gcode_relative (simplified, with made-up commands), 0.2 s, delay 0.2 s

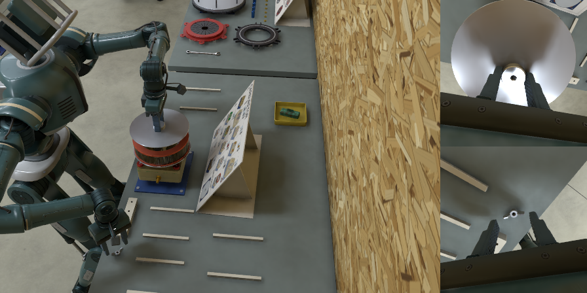R 340 -383 867, 0 0 -100, -70 -71 0, 52. L 413 -18 1052, 0 0 -100, 2 -100 0, 38. Base. Camera 769 -1126 2019, -10 72 -68, 99 12 -1

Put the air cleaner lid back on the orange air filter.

T2 G91 G1 X-0.9 Y0.8 Z-0.2 A0.0 B0.0 C0.0 S0.4
